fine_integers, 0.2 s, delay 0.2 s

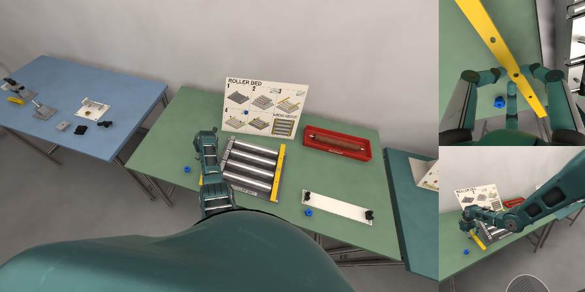R 525 277 47, 1 -2 -100, -71 -70 1, 25, tips 0 -18 151, 21 12 152, -17 10 151. Base. Camera 96 27 861, 52 21 -83, 37 -93 0
52546,27659,4714,28863,-12039,185,2496,0,-1845,15088,2138,1234,15212,-1663,960,15063,0,0,0

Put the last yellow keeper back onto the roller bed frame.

54555,22804,9008,28064,-13461,139,1011,0,-1358,14862,1040,536,14713,-1062,959,14862,8,0,0
